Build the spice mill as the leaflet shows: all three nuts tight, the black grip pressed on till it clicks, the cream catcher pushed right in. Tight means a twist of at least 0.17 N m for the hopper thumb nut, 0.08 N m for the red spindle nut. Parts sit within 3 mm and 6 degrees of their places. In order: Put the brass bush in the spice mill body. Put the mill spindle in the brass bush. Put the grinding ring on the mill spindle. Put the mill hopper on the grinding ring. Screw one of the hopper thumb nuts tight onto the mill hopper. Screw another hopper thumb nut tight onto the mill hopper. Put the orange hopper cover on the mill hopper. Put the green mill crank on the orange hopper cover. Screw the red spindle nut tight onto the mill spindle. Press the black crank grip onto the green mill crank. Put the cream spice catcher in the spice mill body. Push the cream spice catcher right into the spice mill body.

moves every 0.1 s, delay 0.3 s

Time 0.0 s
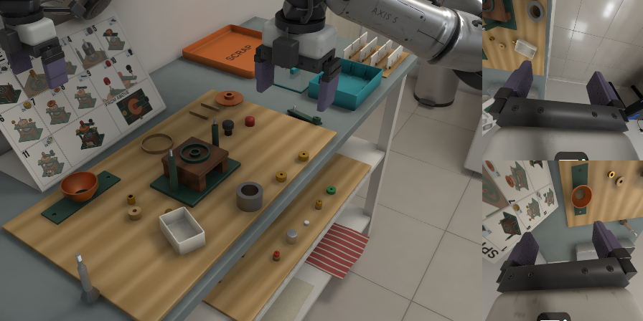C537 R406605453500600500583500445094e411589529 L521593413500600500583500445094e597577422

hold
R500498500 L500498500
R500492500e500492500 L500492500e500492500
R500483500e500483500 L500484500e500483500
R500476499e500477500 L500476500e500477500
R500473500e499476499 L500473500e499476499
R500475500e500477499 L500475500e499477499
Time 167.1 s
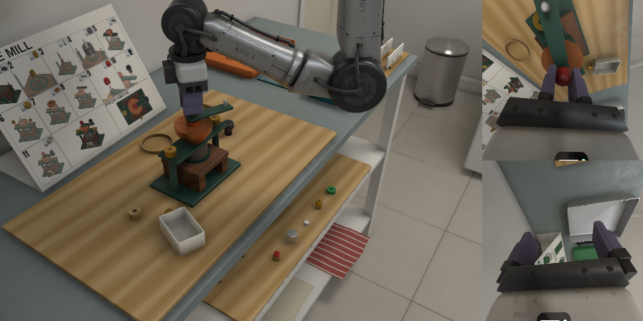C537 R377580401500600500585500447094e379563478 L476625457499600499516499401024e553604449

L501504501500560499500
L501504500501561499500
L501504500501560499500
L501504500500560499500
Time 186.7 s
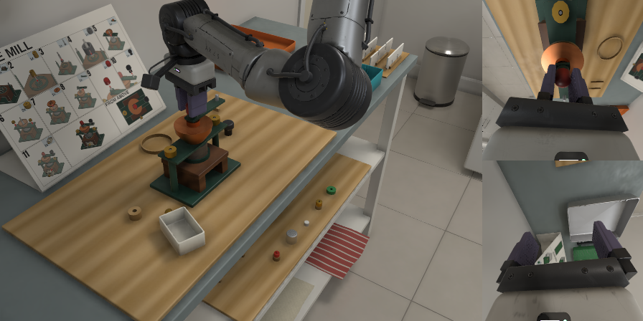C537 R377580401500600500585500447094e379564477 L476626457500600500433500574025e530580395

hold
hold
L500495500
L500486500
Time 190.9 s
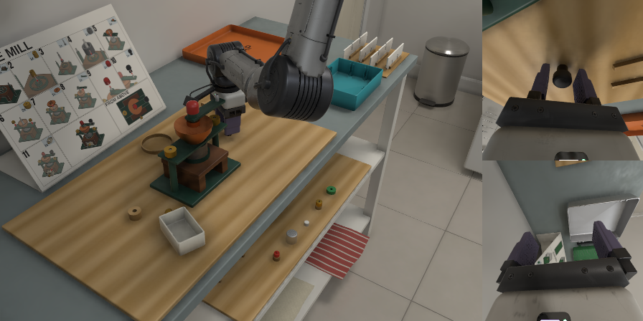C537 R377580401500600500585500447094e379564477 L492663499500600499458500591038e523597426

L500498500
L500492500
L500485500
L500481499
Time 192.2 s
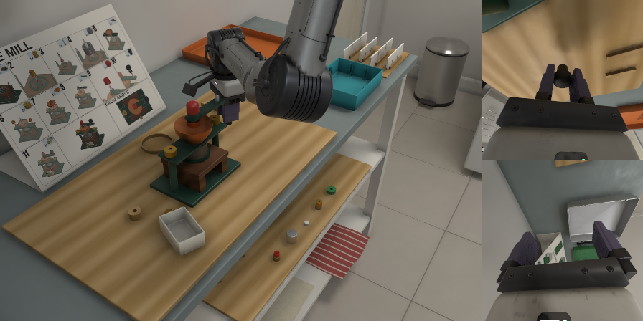C537 R377580401500600500585500447094e379564477 L492655499500600500458500591028e522596424

L498457490499500501500
L497453484498500501500
L496453479498499501500
L495454474
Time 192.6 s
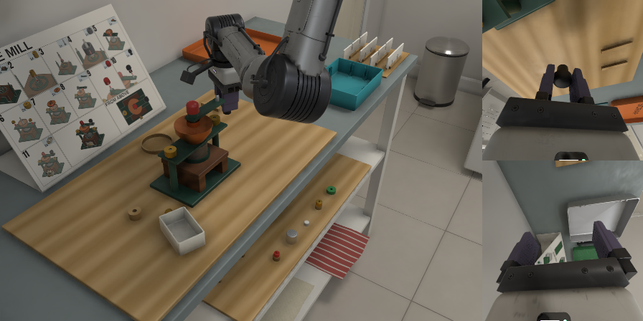C537 R377580401500600500585500447094e379564477 L492642497499600499458500591028e520594420

L495457470498500501500
L494464467
L494471468
L495484473499500500500
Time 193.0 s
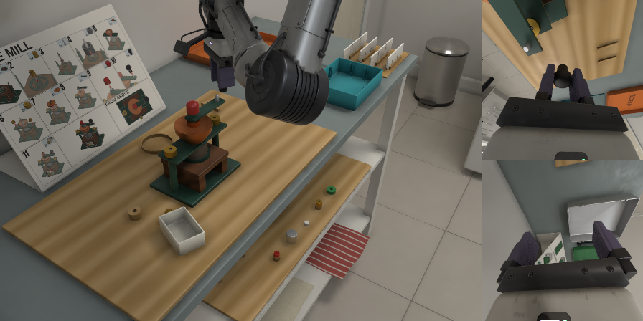C537 R377580401500600500585500447094e379564477 L490625488498600498457501590028e518590414

L496497480
L498510489499499500500
L499515496
L500511500
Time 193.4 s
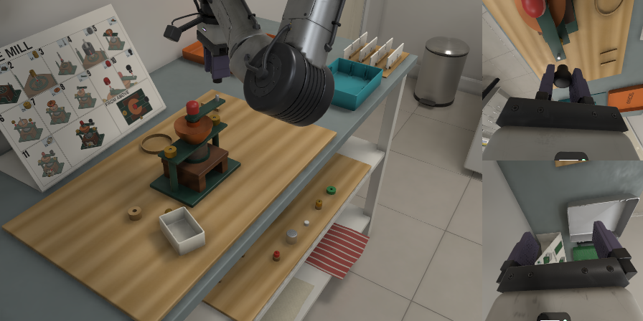C537 R377580401500600500585500447094e379564477 L488615476497600496457502590028e518583404

L500504500
hold
hold
L500502500501500500500
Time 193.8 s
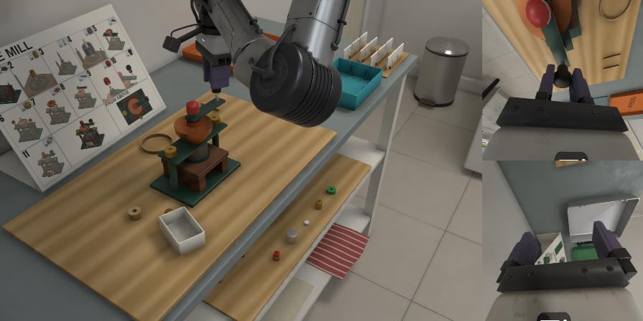C537 R377580401500600500585500447094e379564477 L488620474497600495456503590028e520582401

L501504500502500499500
L501505500e506502501
L500505500
L500506501
L500506500
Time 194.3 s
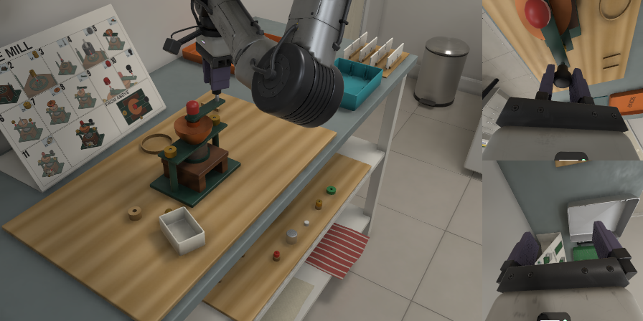C537 R377580401500600500585500447094e379563477 L488621474498600497456502590028e522582401

L500504500
hold
hold
hold
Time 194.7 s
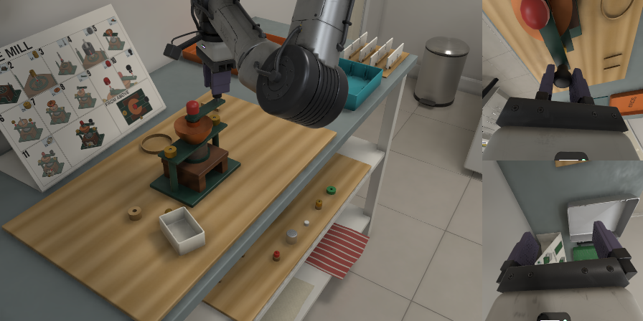C537 R377580401500600500585500447094e379563477 L488623474498600497456502590028e523583401

L500503500
L500506500
L500509500
L500509500
L500509500
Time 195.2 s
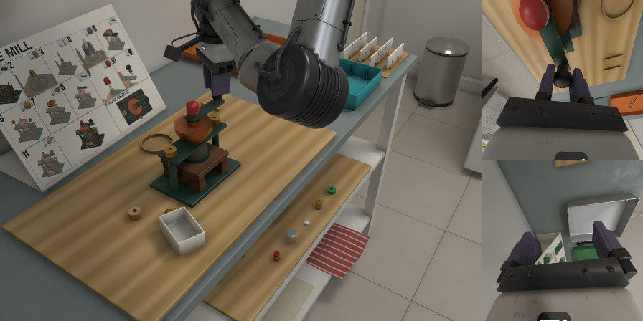C537 R377580401500600500585500447094e379563477 L488624474498600497456502590028e523583401

L500507499
L499505499
hold
L499498499
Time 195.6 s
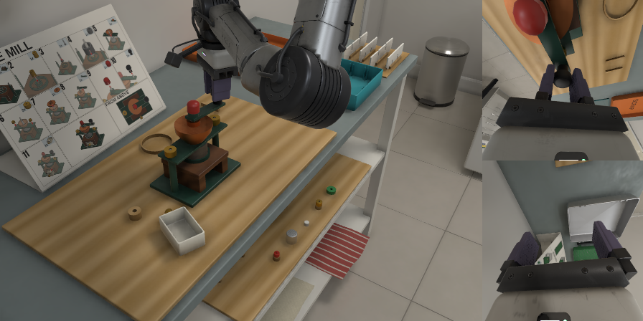C537 R377580401500600500585500447094e379563477 L488627475498600497456502590028e523583402

L499492498
L499491498
L499493499
hold
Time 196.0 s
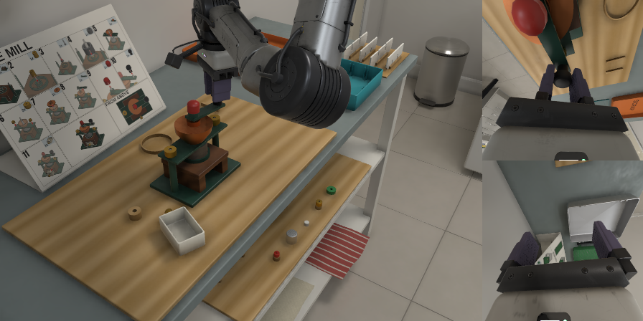C537 R377580401500600500585500447094e379564477 L488626475498600497456502590028e523583402

L500498501
hold
hold
hold
